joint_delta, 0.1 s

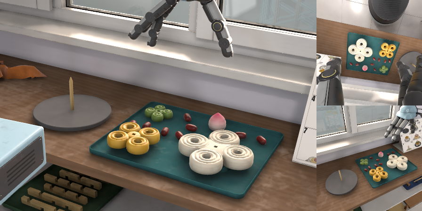R joints 45 16 20 111 -7 54 -112, 564 -268 338, 0 0 -100, 0 100 0, 152, tips 0 -93 176, 30 125 157, 0 90 178, -30 125 157. Torso joints 522. Camera -548 -597 716, 85 31 -42, 35 -94 2

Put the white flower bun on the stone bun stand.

R496509494500498491521500t500500500i500500500r500500500
